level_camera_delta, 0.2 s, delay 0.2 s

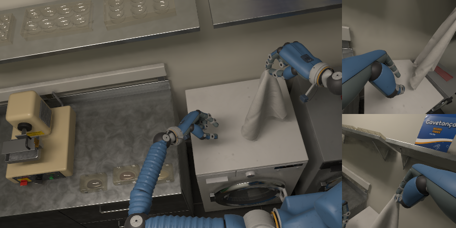R 239 1252 888, -42 84 35, -33 -50 80, 0, tips 27 61 196, 30 87 198, 11 72 101, -19 69 90. L -18 1627 807, 74 67 -6, -9 0 -100, 20, tips 26 -43 198, 28 -107 200, 11 -71 119, -18 -65 106. Camera 1847, -13 86 49, 99 14 0

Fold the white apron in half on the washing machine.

R502498502500464500500t500503499i500498500m500500499r500500500 L537518533498498480501t500501500i500500500m500500500r500500500
